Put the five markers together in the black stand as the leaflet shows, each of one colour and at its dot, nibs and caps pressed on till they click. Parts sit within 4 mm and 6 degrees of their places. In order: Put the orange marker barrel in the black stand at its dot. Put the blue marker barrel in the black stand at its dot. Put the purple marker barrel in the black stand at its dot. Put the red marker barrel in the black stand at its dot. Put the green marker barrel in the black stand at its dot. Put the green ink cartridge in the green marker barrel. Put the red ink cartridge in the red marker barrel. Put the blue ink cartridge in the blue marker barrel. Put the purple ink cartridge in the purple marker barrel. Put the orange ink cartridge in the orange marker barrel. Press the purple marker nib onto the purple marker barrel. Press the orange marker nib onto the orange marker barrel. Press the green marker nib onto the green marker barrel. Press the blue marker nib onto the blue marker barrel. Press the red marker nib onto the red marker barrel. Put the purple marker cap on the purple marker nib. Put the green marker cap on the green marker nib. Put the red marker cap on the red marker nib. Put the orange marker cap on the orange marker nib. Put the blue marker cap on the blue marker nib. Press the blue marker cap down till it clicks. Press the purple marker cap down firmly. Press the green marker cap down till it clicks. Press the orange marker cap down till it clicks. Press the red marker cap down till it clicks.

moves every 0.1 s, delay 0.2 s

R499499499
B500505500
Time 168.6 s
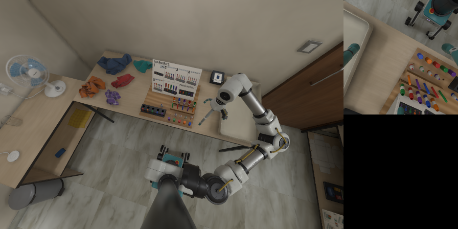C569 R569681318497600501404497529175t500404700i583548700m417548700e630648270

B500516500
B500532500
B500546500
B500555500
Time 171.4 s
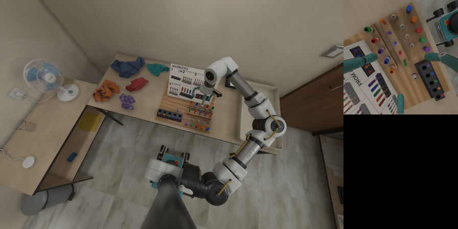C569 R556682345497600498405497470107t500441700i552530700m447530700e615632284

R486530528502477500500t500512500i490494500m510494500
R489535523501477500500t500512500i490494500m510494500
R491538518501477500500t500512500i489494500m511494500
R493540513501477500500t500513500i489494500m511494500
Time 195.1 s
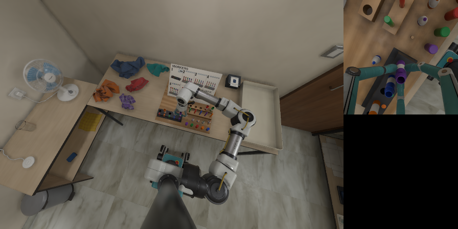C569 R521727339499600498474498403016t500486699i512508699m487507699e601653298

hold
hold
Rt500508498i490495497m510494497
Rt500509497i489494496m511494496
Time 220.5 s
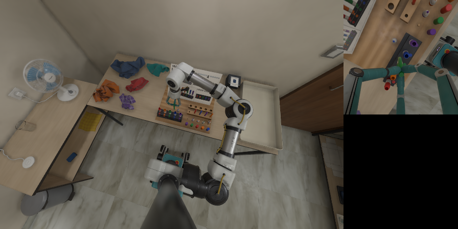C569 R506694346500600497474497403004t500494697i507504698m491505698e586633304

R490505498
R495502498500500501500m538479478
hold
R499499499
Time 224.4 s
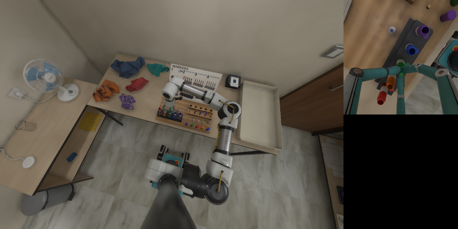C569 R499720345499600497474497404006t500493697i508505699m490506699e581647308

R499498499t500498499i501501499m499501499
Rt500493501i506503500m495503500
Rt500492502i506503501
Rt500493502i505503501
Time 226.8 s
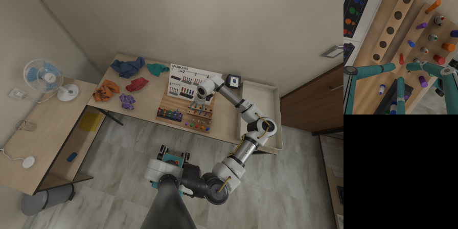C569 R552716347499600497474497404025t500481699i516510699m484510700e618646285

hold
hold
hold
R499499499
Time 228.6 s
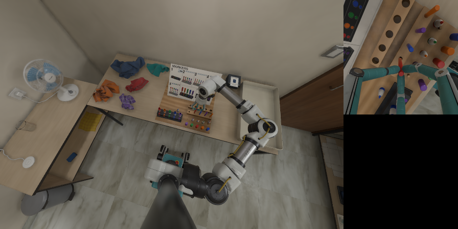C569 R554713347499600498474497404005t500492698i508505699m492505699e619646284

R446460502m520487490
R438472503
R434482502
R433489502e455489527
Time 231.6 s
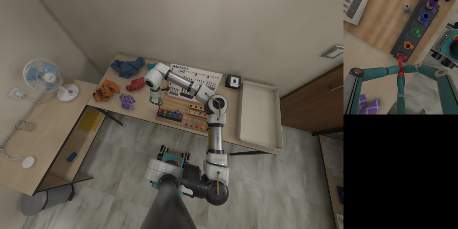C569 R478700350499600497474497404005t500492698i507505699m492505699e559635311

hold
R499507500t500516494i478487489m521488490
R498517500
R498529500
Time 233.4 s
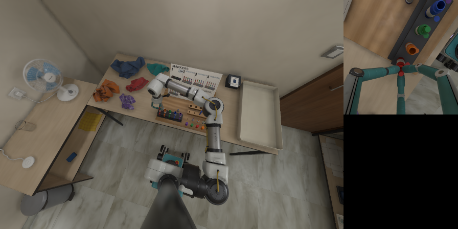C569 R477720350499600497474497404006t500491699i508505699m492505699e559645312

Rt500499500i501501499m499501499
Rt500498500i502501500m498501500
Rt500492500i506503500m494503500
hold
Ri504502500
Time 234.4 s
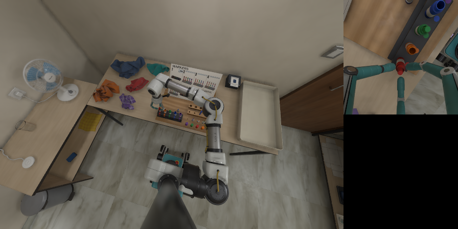C569 R477720350499600497474497404025t500481699i516509699m484510699e559645312

R510478498
R523472497
R539472496
R553479494
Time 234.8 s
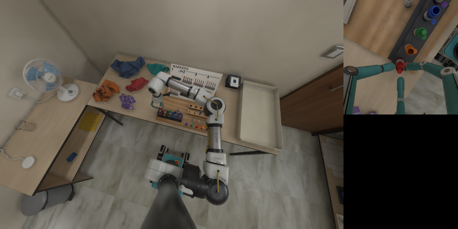C569 R479716350499600497474497404026t500480700i516510699m484510699e560643312

R561487493
R564493493
R564496493
R564497494
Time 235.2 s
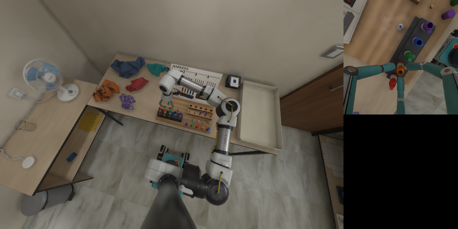C569 R498708349499600498474498404026t500480700i516510699m484510699e576639308

R563498494
R563498495
R563499495
R562500495
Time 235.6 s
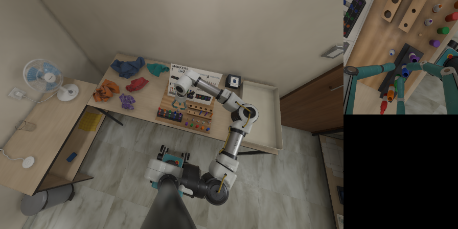C569 R518708347498600498474498404026t500480700i516510699m484510699e596640300

R562501494
R562503494e539504466
R560507495e536506466
R556515495e531508468
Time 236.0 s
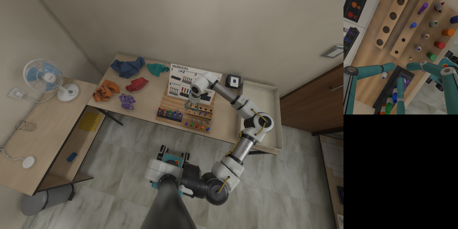C569 R541708346499600498474497404026t500480700i516510699m484510699e612641289

R545523496
R529531498500500499500
R514532499
R504526499
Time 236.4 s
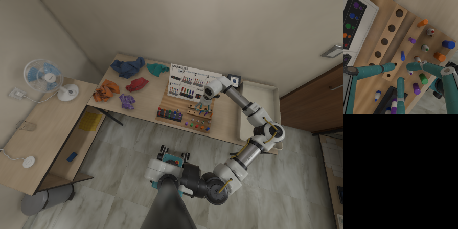C569 R562714345499600497474497404026t500480700i516510699m484510699e623644279

R501516498
R499507498
hold
hold
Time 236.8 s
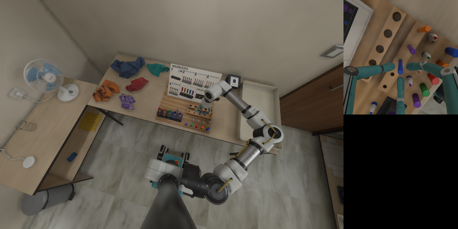C569 R565723344499600497474497403026t500480700i516510699m484510699e625649277

hold
Rt500504500i499499501m501499501
Rt500506500i494496501m506496501
Rt500506500i491495500m509495500
Rt500506500i495497500m505497500
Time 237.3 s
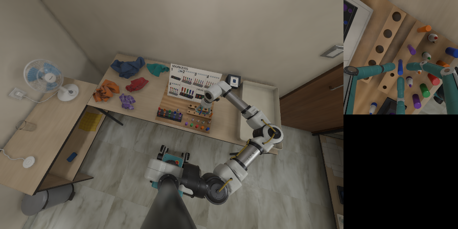C569 R565724344499600497474497403025t500482700i516510699m484509699e625649277

Rt500505499i495497498m505497498
Rt500512495i486491493m514492493
R499498500t500517493i478487490m522488490
R499491499i480488491m520489491
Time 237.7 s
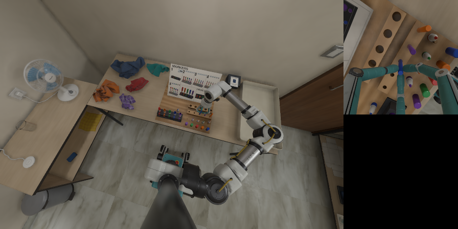C569 R565724344499600497474497403009t500489700i509506700m491505700e625649277

R499482499t500520492i475485487m524485488
R498469498
R496458499
R488449498
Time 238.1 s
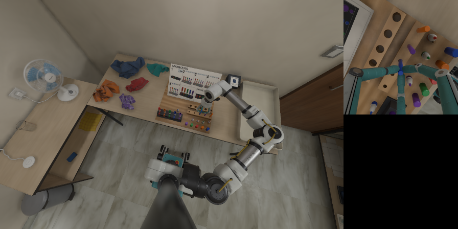C569 R565721344499600497474497403005t500491699i507505699m493505698e625648276

R478447497
R464452496
R453461497e477479521
R445473497e471482526
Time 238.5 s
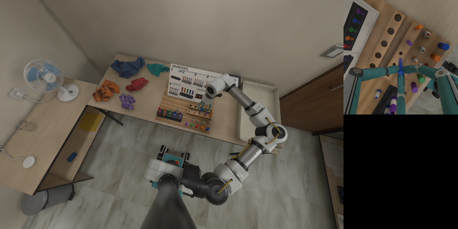C569 R562705344499600498474498404005t500491699i507505699m493504698e623641278

R440483498i476483487e468487528
R438492497e466491528
R438498498
R440500498
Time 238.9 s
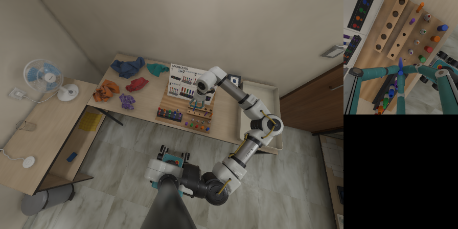C569 R547695343500600498474498404005t500491699i507505698m493504698e613634287

R442501498
R449502498
R457503497
R469504497
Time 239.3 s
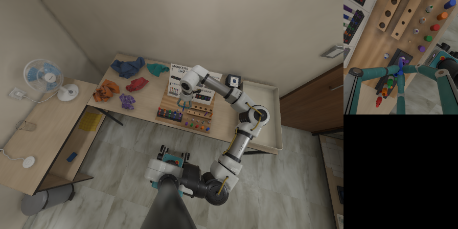C569 R523694342500600497474497404005t500491699i507505699m493504698e600632297

R479505498
R489504499
hold
hold
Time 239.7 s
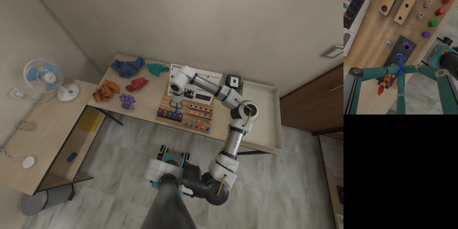C569 R511696341500600497474497403005t500491699i507505699m493504698e591632301

hold
R499500500i477482487
R499501500
R499503500
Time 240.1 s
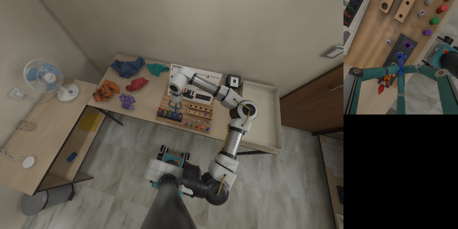C569 R510697341499600497474497404005t500491699i507505699m493504698e590632302

R499504500
R499504500
R499504499
R499505499
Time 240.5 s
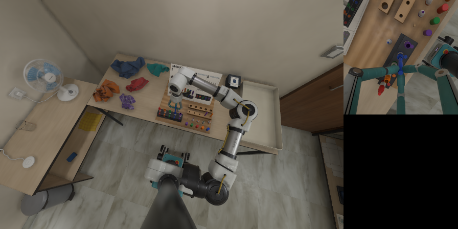C569 R510698342499600497474497404005t500490699i507505699m494504698e591633302

R499505499
R499504500
hold
hold
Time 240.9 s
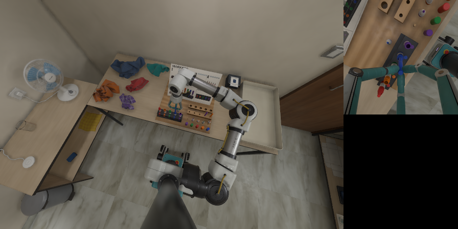C569 R510700342499600497474497404005t500490699i507505699m494504698e591634302

hold
R499507499
R499516499
R499528499
R498535500
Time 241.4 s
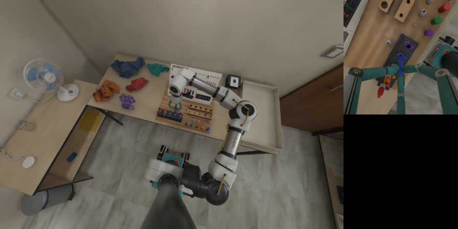C569 R510701342499600497474497403005t500490699i507505699m494504698e591634302

R498537499i476482487m522485489
R497533498
R498526498
R498517498
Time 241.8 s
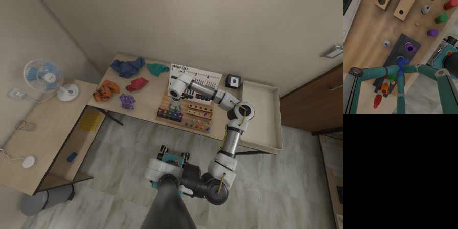C569 R510711342499600497474497404005t500490699i507505699m494504698e591640303

R498509499
hold
hold
hold
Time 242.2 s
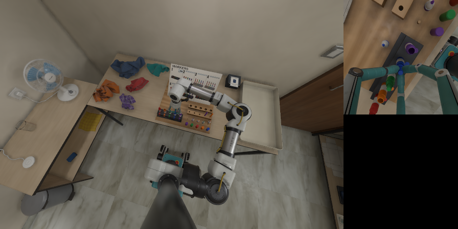C569 R510720341499600497474497403005t500490699i507505699m494504698e591644304

Rt500515494i482486491m516489492
Rt500505499i494495498m506496498
Rt500499500i501500500m499500500
Rt500499500i501501500m499501500
Rt500499499i501501499m499501499
Rt500498500i501501500m499501500
Rt500495500i505503500m494503500
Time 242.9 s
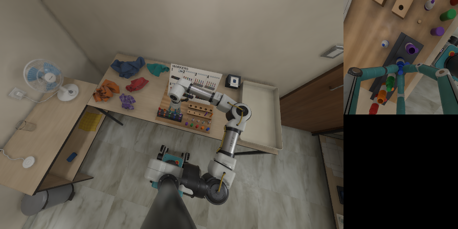C569 R510720341499600497474497403009t500488699i509506699m492505699e591644304

Rt500494501i506503501m493504501
Ri505502501
Ri503501500
Rt500499500m498501500
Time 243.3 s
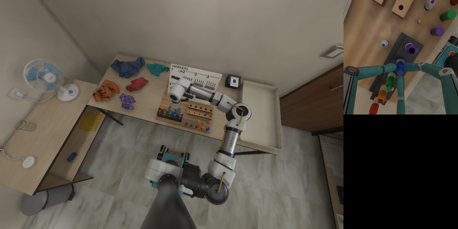C569 R510720341499600497474497403022t500482699i514509699m486509699e591644304

R499498499
R499496499
R500489499
R504482499
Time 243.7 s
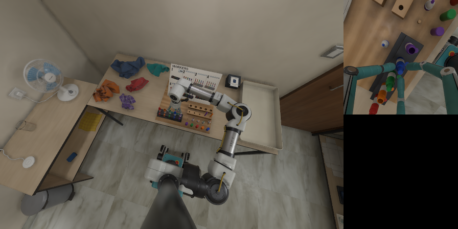C569 R510720341499600497474497403026t500481700i516510699m483510699e591644304

R517474499
R532471499
R547476499
R557484499
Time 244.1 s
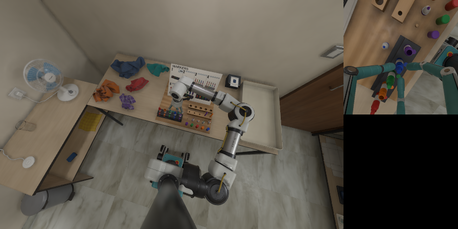C569 R512715341499600498474497403026t500481700i516510699m483510699e593642302

R562492499e545498468
R564495499
R564497498
R563499498
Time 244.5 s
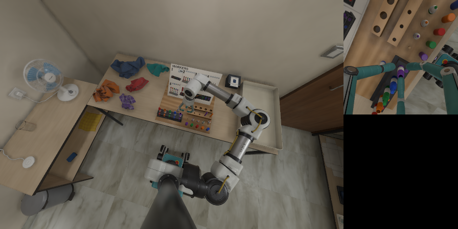C569 R534708341499600498474498404026t500481700i516510699m483510699e607639293

R563501499
R562505500
R560512500
R555519499
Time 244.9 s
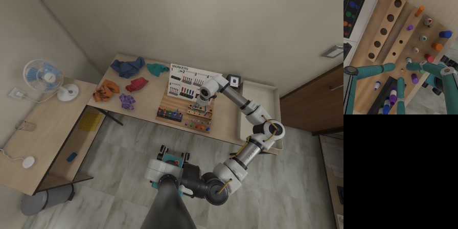C569 R556708341499600498474497403026t500481700i516510699m483510699e621641280

R541527498
R526531498e512513484
R511529498
R503521499
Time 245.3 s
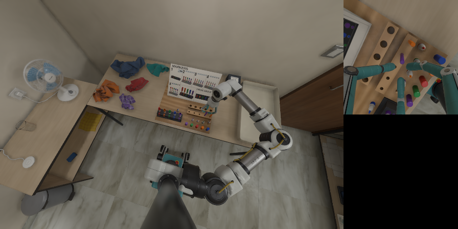C569 R574716341499600497474497404026t500481700i516510699m483510699e629645270

R499512499
hold
hold
hold
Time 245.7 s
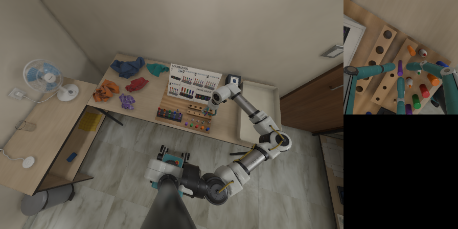C569 R576723341499600497474497403026t500481700i516510699m483510699e631648268

Rt500503500i498499500m502499500
R498499500t500509500i494496500m506496500
Rt500505500i492495500m509495500
Rt500505500i496498500m504498500
Rt500503500i497498500m503498500
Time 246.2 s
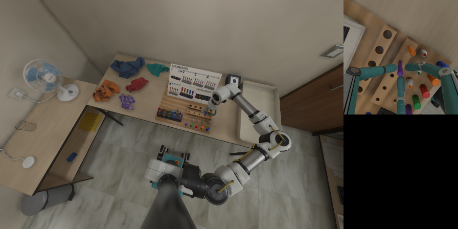C569 R576723341499600497474497403019t500485700i514508699m486509699e631648268

R499497499t500509497i491495496m509494496
R499489499t500518492i478487489m522487489
R499478499t500523489i472483485m528483485
R499463500t500521491i474484487m526485487
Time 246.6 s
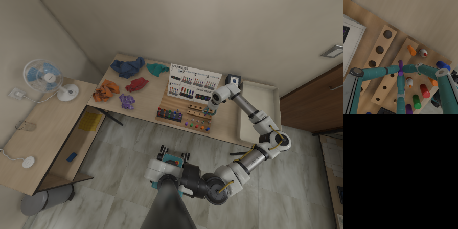C569 R576723341499600497474497404006t500491699i508505699m492505699e631648268

R495452500t500522491i472483485m529483485
R482446500t500523490i470481483m531482483
R466448499
R450459499e478477525
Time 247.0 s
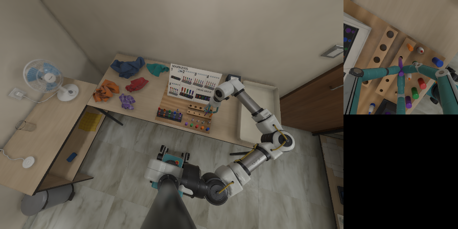C569 R576710341499600498474497404005t500492698i507505698m492505698e630644268

R440471498
R433484496
R430491495
R430495495
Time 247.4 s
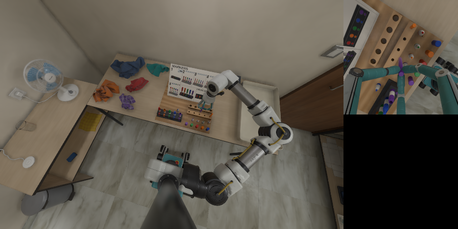C569 R559697341500600498474498404004t500492698i507505698m492505698e623636276

R431497495
R439498495
R448499496
R462499497
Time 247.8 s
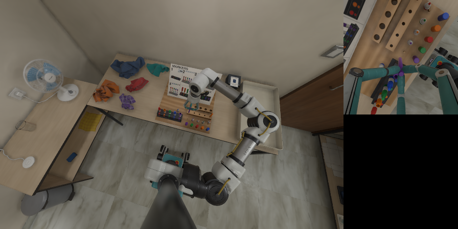C569 R535696339500600497474498403004t500492698i507505698m492505698e611633289

R474500498
R485500499
hold
hold
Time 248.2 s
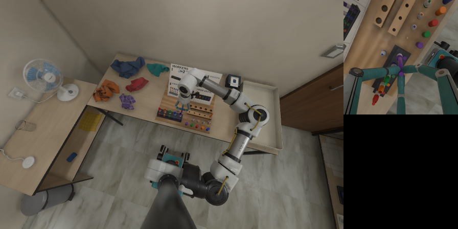C569 R522696338500600497474497403004t500492698i507505698m492505698e601632295

R499499499
hold
hold
R498500499
R498501499
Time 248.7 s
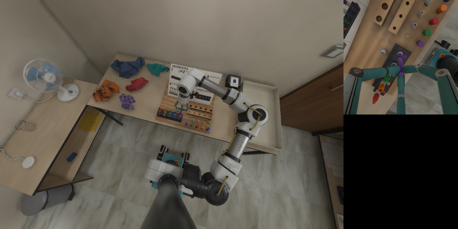C569 R521696338499600497474497404004t500492698i507505698m492505698e600632296

R498504499e502501499
R499505499e502501499
R499505499
R499505499
R499505500
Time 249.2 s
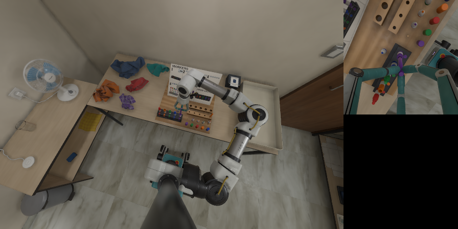C569 R521697338499600497474497403004t500492698i507505698m492505698e600632296

R499506500t500522491i469481483m532482482
hold
hold
hold
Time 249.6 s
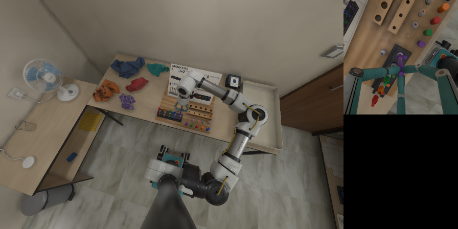C569 R521699338499600497474497404004t500492698i507505698m493505698e600633296

hold
R499507500
R499517500
R499529501
R499537501
